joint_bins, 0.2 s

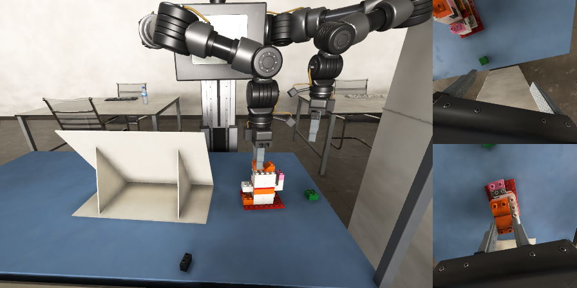R joints 86 -18 -111 74 -70 2 -89, 445 105 142, 0 1 -100, 100 3 0, 30. L joints 99 49 -119 138 -71 -13 -124, 352 312 203, 0 1 -100, -87 50 0, 110. Torso joints 857. Base. Camera 996 -26 436, -92 1 -38, 2 100 -2

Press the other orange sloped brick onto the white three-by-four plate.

128 128 128 127 128 128 128 2 128 128 128 128 128 128 128 254 128 128 128 128
